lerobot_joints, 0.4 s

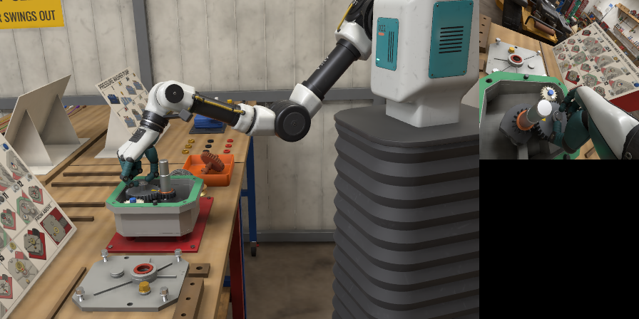R joints 39 -2 75 15 -81 -27, 623 -161 997, 0 0 -100, 87 50 0, 10, tips 17 29 107, 18 64 108, 6 44 65, -10 42 58, -22 41 52. Torso joints 462. Base. Camera 680 1000 1442, -24 -91 -32, -96 27 -4
{"j1.pos": 38.9, "j2.pos": -2.2, "j3.pos": 74.9, "j4.pos": 15.2, "j5.pos": -81.0, "j6.pos": -26.9, "grip.pos": 11, "thumb_x.pos": 17.3, "thumb_y.pos": 28.9, "thumb_z.pos": 106.7, "index_x.pos": 18.0, "index_y.pos": 64.0, "index_z.pos": 108.0, "middle_x.pos": 6.3, "middle_y.pos": 44.4, "middle_z.pos": 64.6, "ring_x.pos": -9.7, "ring_y.pos": 41.5, "ring_z.pos": 57.8, "little_x.pos": -21.7, "little_y.pos": 41.0, "little_z.pos": 52.1, "t1.pos": 461.9, "forward.pos": 0.0, "left.pos": 0.0, "turn_left.pos": 0.0}

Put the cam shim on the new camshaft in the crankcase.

{"j1.pos": 38.8, "j2.pos": -2.1, "j3.pos": 74.2, "j4.pos": 15.3, "j5.pos": -80.2, "j6.pos": -27.2, "grip.pos": 0, "thumb_x.pos": 17.1, "thumb_y.pos": 31.8, "thumb_z.pos": 105.2, "index_x.pos": 18.7, "index_y.pos": 59.7, "index_z.pos": 106.3, "middle_x.pos": 6.3, "middle_y.pos": 44.4, "middle_z.pos": 64.5, "ring_x.pos": -9.8, "ring_y.pos": 41.0, "ring_z.pos": 58.4, "little_x.pos": -21.2, "little_y.pos": 40.2, "little_z.pos": 52.7, "t1.pos": 461.9, "forward.pos": 0.0, "left.pos": -0.1, "turn_left.pos": 0.0}
